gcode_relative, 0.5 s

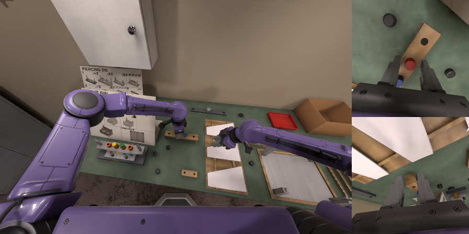R 413 -210 94, 22 42 -88, -88 47 0, 30. L 484 -10 58, 0 0 -100, 98 21 0, 41. Base. Head 0 52. Camera 125 0 675, 62 0 -79, 0 -100 0

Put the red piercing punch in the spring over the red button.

T2 G91 G1 X0.0 Y-0.2 Z-0.4 A0.0 B0.0 C0.0 S1.4
